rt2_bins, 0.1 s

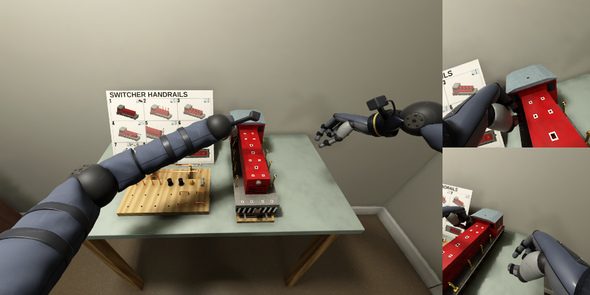R 580 -321 1013, 8 50 -86, 100 0 9, 4, tips 15 32 125, 16 60 125, 6 43 74, -10 40 66, -21 39 59. L 693 -67 945, 25 -33 -91, -97 -13 -22, 0, tips 14 -37 124, 17 -50 125, 7 -44 67, -10 -41 60, -21 -41 54. Base. Camera 135 -2 1375, 76 -2 -65, -2 -100 0

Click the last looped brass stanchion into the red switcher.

0 128 128 128 128 128 128 243 128 128 128 128 128 128 128 128 128 128 128 128 128 128 128 128 130 128 120 129 128 255 128 128 128 128 128 128 128 128 128 128 128 128 128 128 128 128 128 128
